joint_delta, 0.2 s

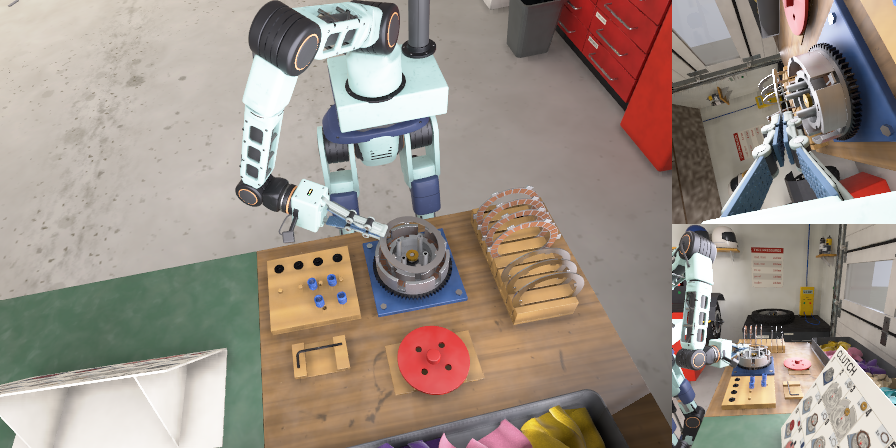R joints 31 58 -22 115 78 98 -86, 425 -73 124, 48 85 -21, -10 -18 -98, 1. Torso joints 430. Base. Camera 1024 -135 903, -63 -2 -77, 13 98 -13

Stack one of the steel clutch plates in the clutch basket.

R503516505492504494493499 B500500500
